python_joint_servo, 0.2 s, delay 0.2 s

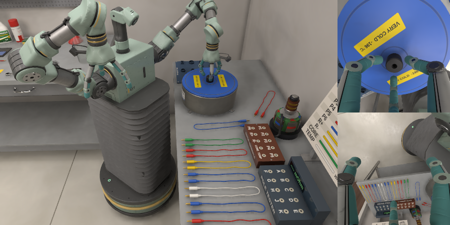R joints 166 50 -118 98 -112 162 66, 290 -318 1233, 0 0 -100, 0 100 0, 142, tips 0 -82 147, 71 41 147, -71 41 147. L joints -24 132 37 124 -82 88 -28, 361 281 1007, 1 0 -100, 59 -81 0, 54, tips 0 35 147, 30 -17 146, -31 -18 147. Torso joints 254. Base. Camera 943 -768 1707, -50 60 -63, 78 62 -2
right.servo_j([2.896, 0.881, -2.054, 1.703, -1.953, 2.829, 1.149])
right.gripper.move(0.142)
right.move_thumb(0.000, -0.082, 0.147)
right.move_index(0.071, 0.041, 0.147)
right.move_middle(-0.071, 0.041, 0.147)
left.servo_j([-0.418, 2.297, 0.646, 2.171, -1.426, 1.537, -0.493])
left.gripper.move(0.054)
left.move_thumb(0.000, 0.035, 0.147)
left.move_index(0.030, -0.017, 0.146)
left.move_middle(-0.031, -0.018, 0.147)
torso.move(0.254)
base.move(0.000, 0.000, 0.000)

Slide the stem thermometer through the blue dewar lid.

right.servo_j([2.893, 0.883, -2.049, 1.706, -1.952, 2.828, 1.154])
left.servo_j([-0.195, 2.195, 0.529, 2.138, -1.462, 1.748, -0.668])
left.move_thumb(0.000, 0.035, 0.146)
left.move_index(0.031, -0.018, 0.147)
left.move_middle(-0.031, -0.017, 0.147)
base.move(0.000, 0.000, -0.001)
